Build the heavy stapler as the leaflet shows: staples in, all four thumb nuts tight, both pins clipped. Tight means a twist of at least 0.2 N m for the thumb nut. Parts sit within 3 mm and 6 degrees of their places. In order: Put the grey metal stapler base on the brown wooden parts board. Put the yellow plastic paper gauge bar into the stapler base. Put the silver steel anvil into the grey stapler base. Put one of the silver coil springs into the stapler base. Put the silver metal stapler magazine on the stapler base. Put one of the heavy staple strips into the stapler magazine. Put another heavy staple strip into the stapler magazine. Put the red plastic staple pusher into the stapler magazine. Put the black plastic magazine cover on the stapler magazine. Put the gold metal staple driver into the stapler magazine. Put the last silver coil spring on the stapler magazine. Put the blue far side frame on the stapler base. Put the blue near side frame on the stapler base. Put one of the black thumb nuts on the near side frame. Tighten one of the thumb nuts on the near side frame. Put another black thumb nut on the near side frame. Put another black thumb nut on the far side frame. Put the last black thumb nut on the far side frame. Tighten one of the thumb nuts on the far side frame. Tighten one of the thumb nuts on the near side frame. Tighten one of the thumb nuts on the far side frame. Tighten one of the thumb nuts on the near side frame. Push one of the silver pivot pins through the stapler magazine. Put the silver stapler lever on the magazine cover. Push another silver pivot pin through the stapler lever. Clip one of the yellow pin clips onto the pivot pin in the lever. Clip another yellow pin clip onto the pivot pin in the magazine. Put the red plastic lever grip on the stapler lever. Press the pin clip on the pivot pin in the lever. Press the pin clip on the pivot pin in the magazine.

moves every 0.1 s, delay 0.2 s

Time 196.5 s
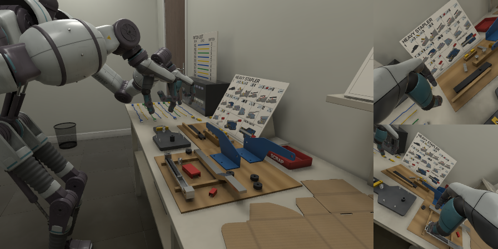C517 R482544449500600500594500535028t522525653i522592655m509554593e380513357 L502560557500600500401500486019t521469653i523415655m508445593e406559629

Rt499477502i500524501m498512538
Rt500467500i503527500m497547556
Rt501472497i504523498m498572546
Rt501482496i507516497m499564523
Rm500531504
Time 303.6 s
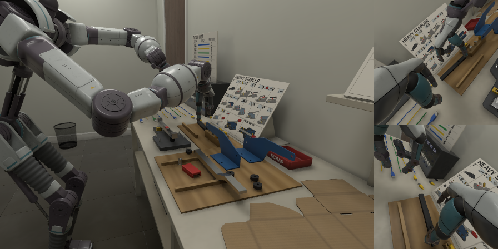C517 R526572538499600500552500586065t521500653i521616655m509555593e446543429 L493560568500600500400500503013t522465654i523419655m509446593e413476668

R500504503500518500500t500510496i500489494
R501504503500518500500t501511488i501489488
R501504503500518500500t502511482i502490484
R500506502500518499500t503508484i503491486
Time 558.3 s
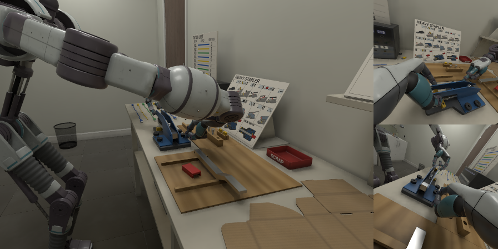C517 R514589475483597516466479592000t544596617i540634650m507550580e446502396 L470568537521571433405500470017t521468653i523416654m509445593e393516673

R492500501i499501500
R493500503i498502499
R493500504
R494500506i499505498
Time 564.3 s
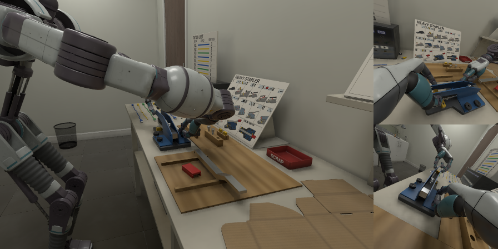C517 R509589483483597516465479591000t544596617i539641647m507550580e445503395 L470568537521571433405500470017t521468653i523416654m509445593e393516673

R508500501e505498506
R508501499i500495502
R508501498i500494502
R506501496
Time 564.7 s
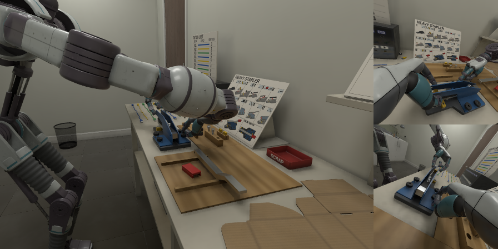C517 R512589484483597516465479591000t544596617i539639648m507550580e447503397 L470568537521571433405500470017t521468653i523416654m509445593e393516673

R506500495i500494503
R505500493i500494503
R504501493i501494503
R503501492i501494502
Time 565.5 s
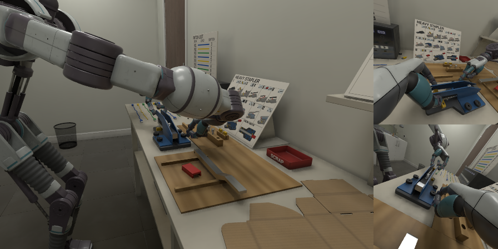C517 R516589480483597516466479592000t544596617i538633651m507550580e448503399 L470568537521571433405500470017t521468653i523416654m509445593e393516673

R498500492i503501499
R496500492
R495500493i503502499
R494500494i500503499e497495494
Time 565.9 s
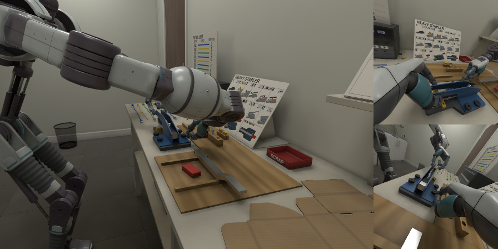C517 R516589477483597516466479592000t544596617i540632651m507550580e447503397 L470568537521571433405500470017t521468653i523416654m509445593e393516673

R493500496i499503499
R492500497
R491500499
R491500501
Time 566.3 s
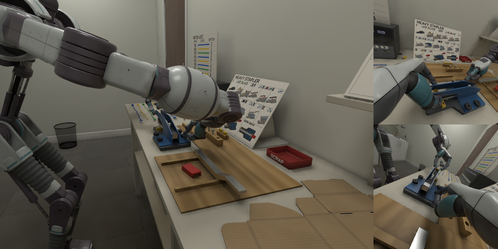C517 R513589475483597516466479592000t544596617i540635650m507550580e445502395 L470568537521571433405500470017t521468653i523416654m509445593e393516673

R492500503
R493500505
R494500507i501504499
R495500508i500505499
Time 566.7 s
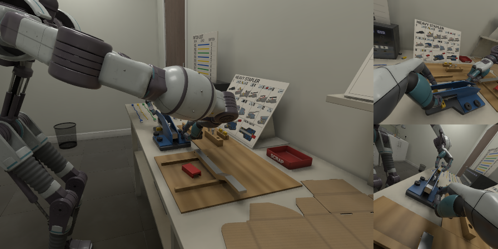C517 R510589475483597516466479592000t544596617i540632651m507550580e443502392 L470568537521571433405500470017t521468653i523416654m509445593e393516673

R496500508i499506498
R498499508i499506498
R499500508i498507497
R500500509
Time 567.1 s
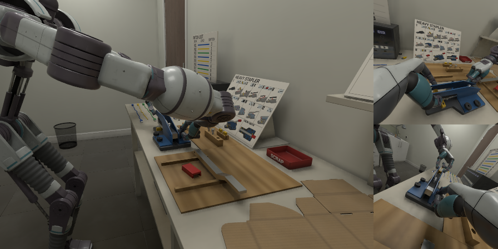C517 R508589477483597516465479591000t544596617i541634651m507550580e443502392 L470568537521571433405500470017t521468653i523416654m509445593e393516673

R501500510i497507497
R503499510
R504499509i496503499
R505500508i496501500
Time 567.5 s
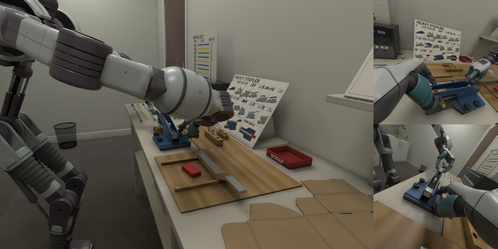C517 R507589480483597516464479591000t544596617i542639648m507550580e444503393 L469568537521571433405500470017t521468653i523416654m509445593e393516673

R505500507
R506500505i497498501e505497506
R507500503i498496502
R508500502i500495502
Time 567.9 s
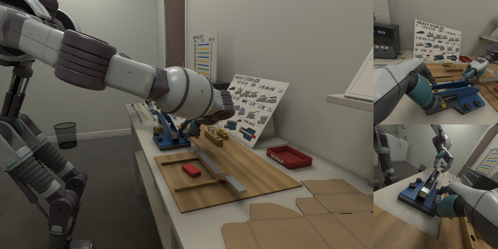C517 R509589483483597516465479591000t544596617i539642647m507550580e445503395 L470568537521571433405500470017t521468653i523416654m509445593e393516673

R507501501i500495502
R508501500i501495502
R508501498i500494502
R507500497
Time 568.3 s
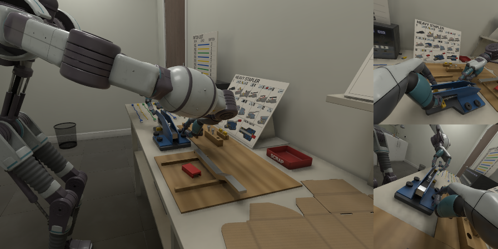C517 R512589484483597516465479591000t544596617i539640648m507550580e447503397 L470568537521571433405500470017t521468653i523416654m509445593e393516673

R506500495i500494502
R505500494i500494502
R504501493i501495502
R503501494i501495502
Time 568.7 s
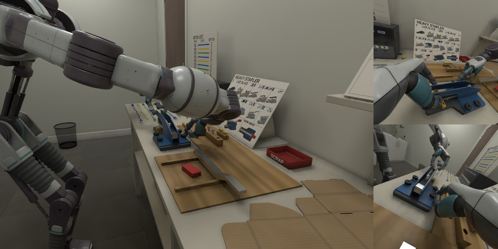C517 R514589483483597516466479592000t544596617i539637649m507550580e448503399 L470568537521571433405500470017t521468653i523416654m509445593e393516673

R501501496i502496502
hold
hold
hold
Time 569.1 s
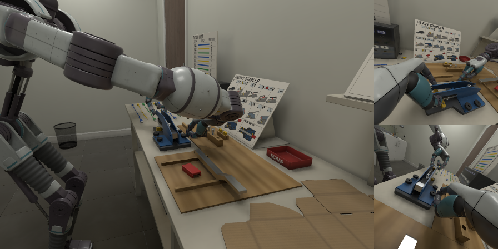C517 R516589481483597516466479592000t544596617i539635650m507550580e448504399 L470568537521571433405500470017t521468653i523416654m509445593e393516673

Ri502498500
hold
Ri503499500
hold
Ri503499500
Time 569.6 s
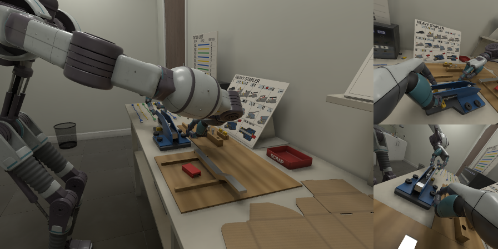C517 R516589481483597516466479592000t544596617i539634650m507550580e448504399 L470568537521571433405500470017t521468653i523416654m509445593e393516673

R499500498i503499500
R500500495
R500500493i503500500
R500500492
R499500491
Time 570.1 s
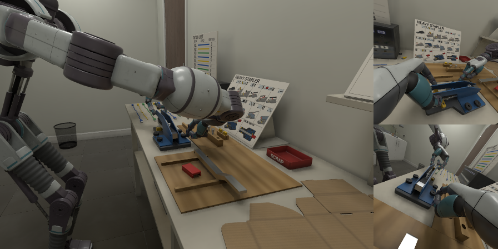C517 R516589480483597516467479592000t544596617i540635650m507550580e448504399 L470568537521571433405500470017t521468653i523416654m509445593e393516673

R497499491
R495499491
R493500492e497496494
R492501493
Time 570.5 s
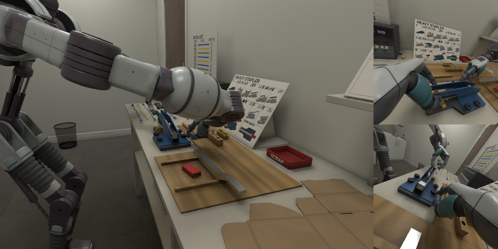C517 R516589477483597516467479592000t544596617i539635650m507550580e447503398 L470568537521571433405500470017t521468653i523416654m509445593e393516673

R491501495
R492499497i501502500
R491499499
R492499502i498502499
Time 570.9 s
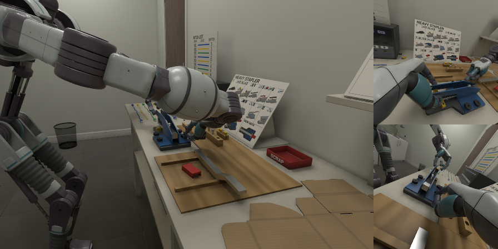C517 R513589475483597516466479592000t544596617i543634650m507550580e445502395 L470568537521571433405500470017t521468653i523416654m509445593e393516673

R492500504
R493500506i498503499
R494501507i499506498
R496501507
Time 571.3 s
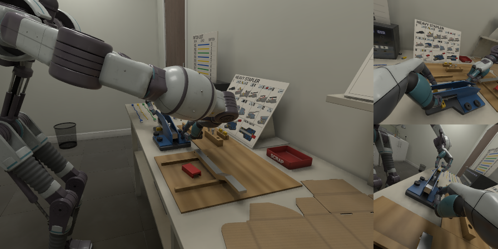C517 R510589475483597516466479591000t544596617i541632651m507550580e444502393 L470568537521571433405500470017t521468653i523416654m509445593e393516673

R497500508i498506497
R497500508i498507497
R498500509i497508497
R499500509
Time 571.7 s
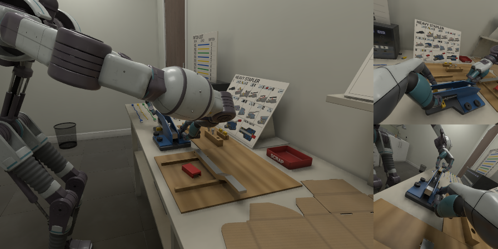C517 R508589477483597516465479591000t544596617i541632651m507550580e443503392 L470568537521571433405500470017t521468653i523416654m509445593e393516673

R501500509i496507497
R503499509
R504500508i496503499e504497504
R504500507i497502500
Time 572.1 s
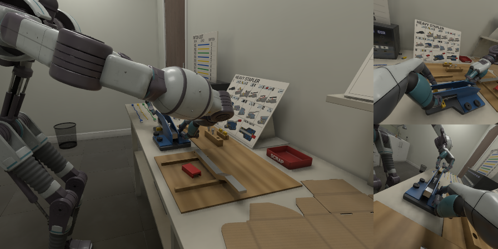C517 R507589480483597516464479591000t544596617i541640648m507550580e444503393 L469568537521571433405500470017t521468653i523416654m509445593e393516673

R505500506
R505500505i498498501
R506501503i501494502
R507500502i502494502
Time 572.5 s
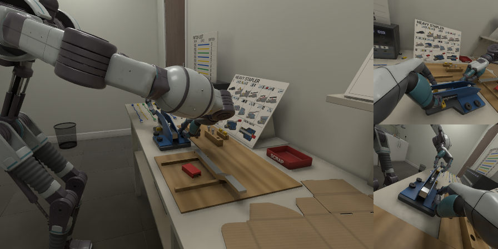C517 R509589483483597516465479591000t544596617i538643647m507550580e445502395 L470568537521571433405500470017t521468653i523416654m509445593e393516673

R507500501i502495502
R508500500i501495502
R508501498i500494502
R508501496
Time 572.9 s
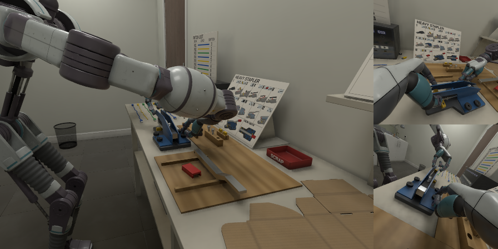C517 R511589484483597516465479591000t544596617i541640648m507550580e447503397 L470568537521571433405500470017t521468653i523416654m509445593e393516673

R507501494i499493503
R506501493i499493503
R504501492i499493503
R503500492i500493503
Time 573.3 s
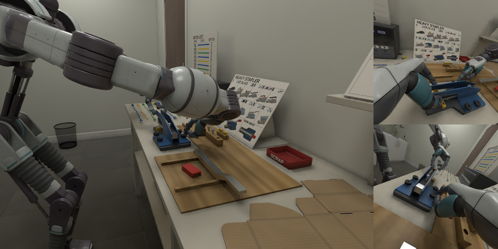C517 R514589483483597516466479592000t544596617i540639649m507550580e448504399 L470568538521571433405500470017t521468653i523416654m509445593e393516673

R502500491
R502500491i502495502
R501500491
R500500492i503497500e500496498
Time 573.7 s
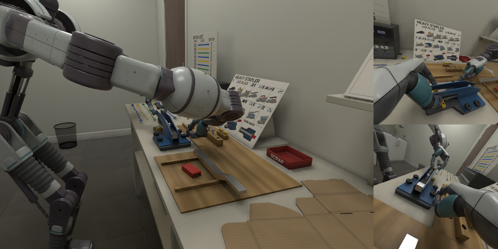C517 R516589480483597516466479592000t544596617i538634651m507550580e448504399 L470568537521571433405500470017t521468653i523416654m509445593e393516673

R498500493i502497500
R496500492i503499500
R495500492i500505498
R494500493i500506498
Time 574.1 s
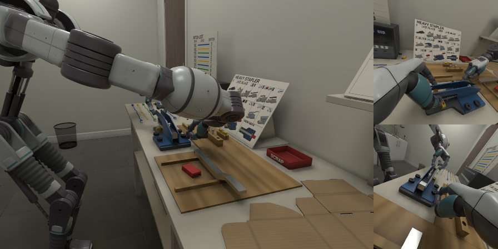C517 R516589477483597516466479592000t544596617i541629652m507550580e447503397 L470568537521571433405500470017t521468653i523416654m509445593e393517673

R493500495i499505498
R492500497
R492500499
R492500502
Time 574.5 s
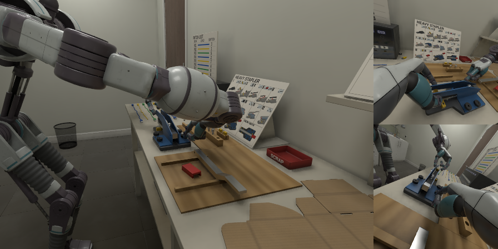C517 R513589475483597516466479592000t544596617i540635650m507550580e445503395 L470568537521571433405500470017t521468653i523416654m509445593e393517673

R493500504
R493500506
R494500507
R495501508i500506498
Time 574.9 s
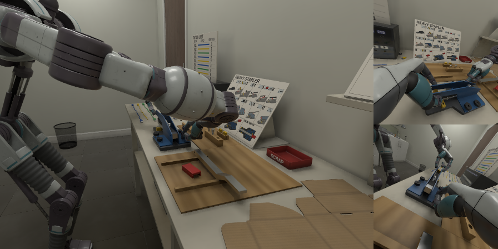C517 R510589475483597516466479591000t544596617i540632651m507550580e443502393 L470568537521571433405500470017t521468653i523416654m509445593e393517673

R496500508i499505499
R498500507i499506498
Ri498507498
Ri498508497
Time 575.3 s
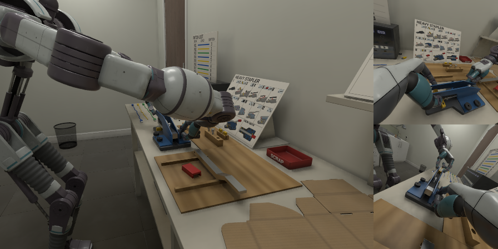C517 R508589478483597516465479591000t544596617i541633651m507550580e443503392 L470568537521571433405500470017t521468653i523416654m509445593e393517673

Ri497508497
hold
Ri496506498
hold
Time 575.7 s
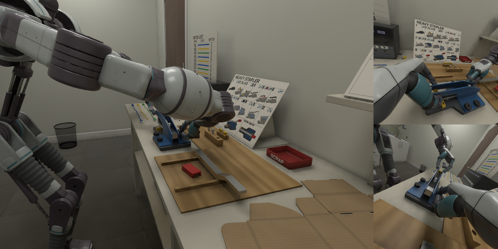C517 R508589478483597516465479591000t544596617i542636650m507550580e443503392 L470568537521571433405500470017t521468653i523416654m509445593e393517673

Ri495505498
hold
R501499503
R501499506e502496502
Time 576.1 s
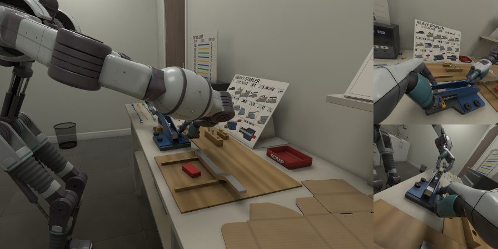C517 R507589478483597516464479591000t544596617i541637649m507550580e443503392 L470568537521571433405500470017t521468653i523416654m509445593e393517673

R501500508i495504499
R502499509i495503499
R503501508i495501500
R504500508i496500500
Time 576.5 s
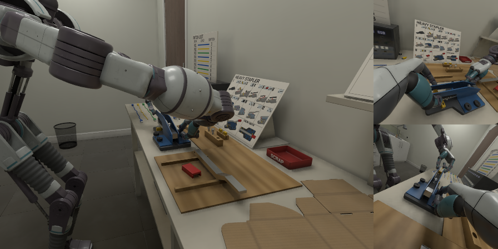C517 R507589480483597516464479591000t544596617i541641648m507550580e444502393 L470568537521571433405500470017t521468653i523416654m509445593e393516673

R505500507i497499500
R506500507i498498501
R507500505i499497501
R507500504i500495502
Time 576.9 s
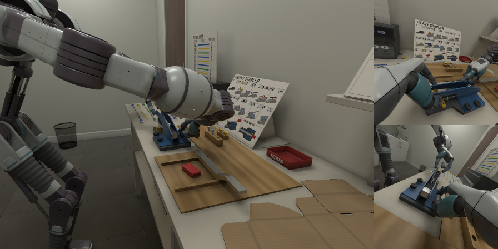C517 R508589483483597516465479591000t544596617i538642648m507550580e445503395 L470568537521571433405500470017t521468653i523416654m509445593e393516673

R507500502
R507500501i501494502
R508500499
R508500498i501494502
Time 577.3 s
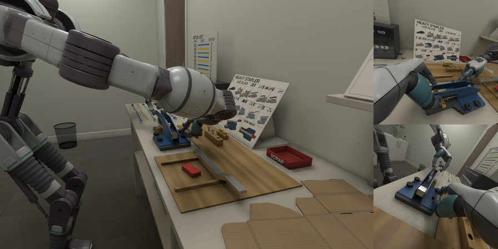C517 R511589484483597516465479591000t544596617i538639649m507550580e447503397 L470568537521571433405500470017t521468653i523416654m509445593e393516673

R507501496
R506501494i501495502
R505501493i501495502
R504500493
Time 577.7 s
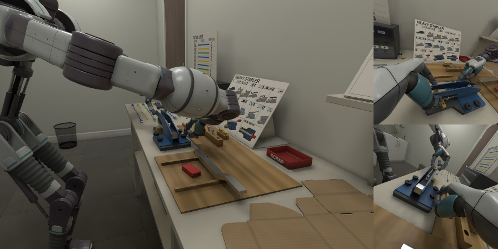C517 R514589484483597516466479592000t544596617i539637649m507550580e448504399 L470568537521571433405500470017t521468653i523416654m509445593e393516673

R503500493
R502501492i502496501e501497499
R501501492
R500500492
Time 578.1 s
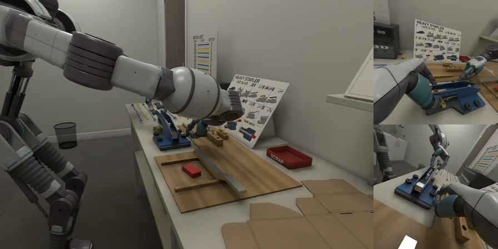C517 R516589481483597516466479592000t544596617i539635650m507550580e448504399 L470568537521571433405500470017t521468653i523416654m509445593e393516673

R499500492i503498500
R497500491
R495501491i503500500
R494500492i503501500
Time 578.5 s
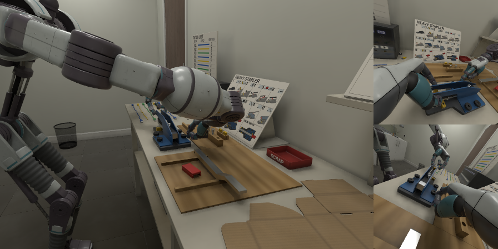C517 R516589478483597516467479592000t544596617i539633650m507550580e448503398 L470568537521571433405500470017t521468653i523416654m509445593e393516673

R494500495i500503500
R493500496i499503499
R492501497i498502499
R491500499
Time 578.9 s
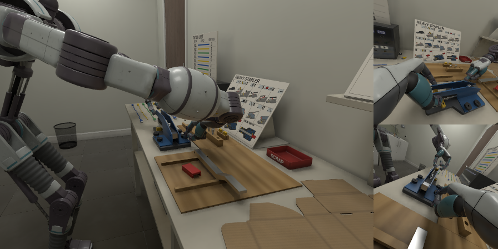C517 R514589475483597516466479592000t544596617i541634650m507550580e446503396 L470568537521571433405500470017t521468653i523416654m509445593e393516673

R492500502i500503499
R492500504i501503499
R493499506
R495499507i500505499e500496500
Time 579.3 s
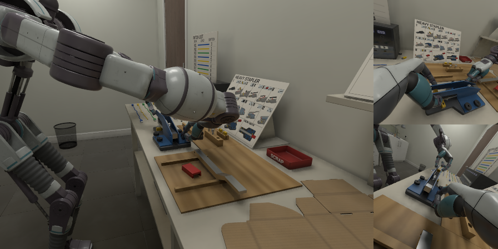C517 R511589475483597516466479592000t544596617i540633650m507550580e444503393 L470568537521571433405500470017t521468653i523416654m509445593e393516673

R496500508i500506498
R496500509i500508497
R497501510i499509497
R498500510i499511496
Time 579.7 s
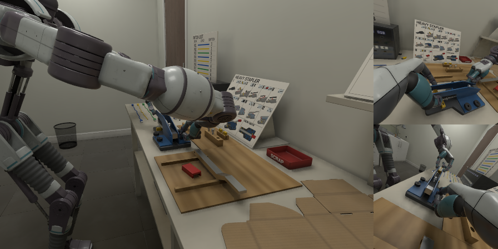C517 R508589477483597516465479591000t544596617i541630652m507550580e443502393 L470568537521571433405500470017t521468653i523416654m509445593e393516673

R499500510i498511496
R500500511i497513495
R502499511i497514495
R504499512i496514495
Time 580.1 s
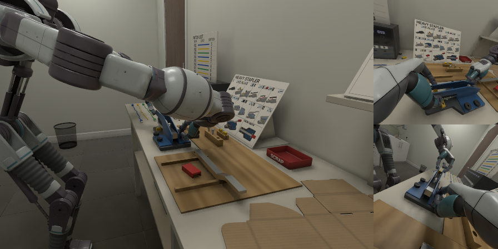C517 R507590479482597516464478591000t544596617i542631651m507550580e443502393 L470568537521571433405500470017t521468653i523416654m509445593e393516673

R505499512i495513495
R507500509i495507496
R506501505i500495502
R506500503i502491504
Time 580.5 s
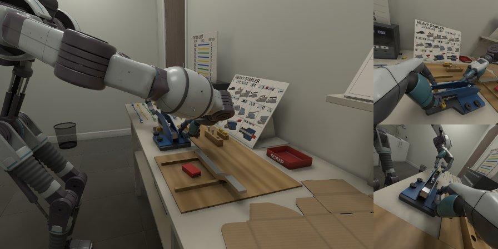C517 R508589483483597516465479591000t544596617i538645646m507550580e445503395 L470568538521571433405500470017t521468653i523416654m509445593e393516673

R506500502
R507499501i501495502
R508500499i500496501
R508500497e504497504
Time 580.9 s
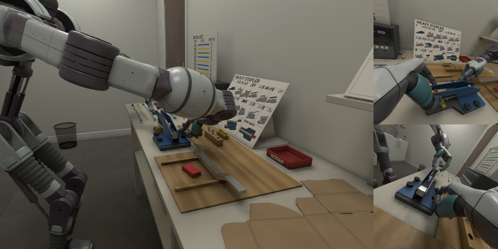C517 R511589484483597516465479591000t544596617i541640648m507550580e447504397 L470568537521571433405500470017t521468653i523416654m509445593e393516673

R508501496i500495502
R509500496
R509500496i500494502
R509500495i500495502
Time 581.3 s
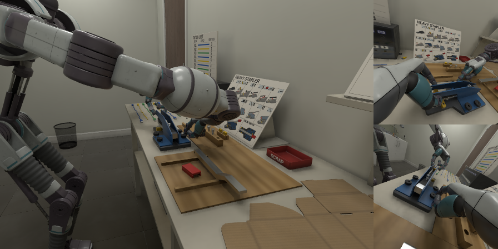C517 R514589484483597516466479592000t544596617i540639649m507550580e448503399 L470568537521571433405500470017t521468653i523416654m509445593e393516673

R507501497
Ri500502500
R501500500i500503499
hold
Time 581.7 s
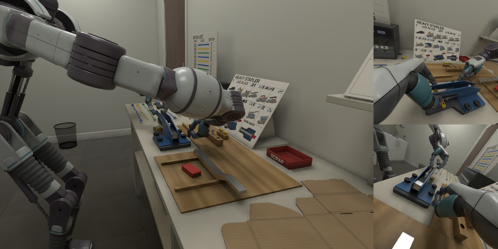C517 R517590482483597516466479592000t544596617i540633651m507550580e449504401 L470568537521571433405500470017t521468653i523416654m509445593e393516673

hold
hold
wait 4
R499500503
R498499507
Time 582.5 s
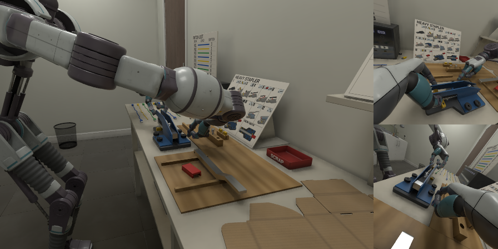C517 R517589482483597516466479592000t544596617i540636650m507550580e449504401 L470568537521571433405500470017t521468653i523416654m509445593e393516673

R497498513
R496498516
R495499516e503498503
R494500514
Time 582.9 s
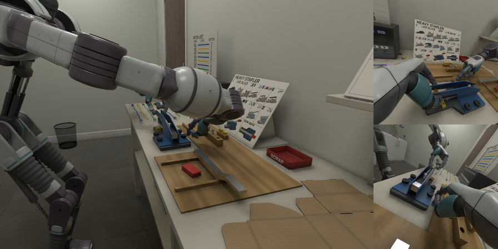C517 R517589485483597516466479592000t544596617i540636650m507550580e450504402 L470568537521571433405500470017t521468653i523416654m509445593e393516673

R494499513
R494499512
R494500512
R495501511
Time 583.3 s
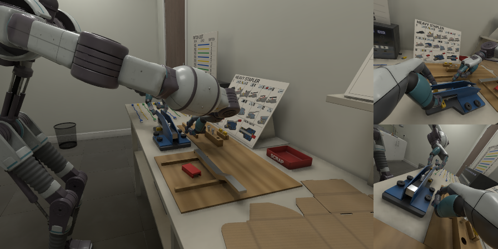C517 R514589491483597516466479592000t544596617i540636650m507550580e451504403 L470568537521571433405500470017t521468653i523416654m509445593e393516673

R496501508
R498500505
R497499498
R497499493
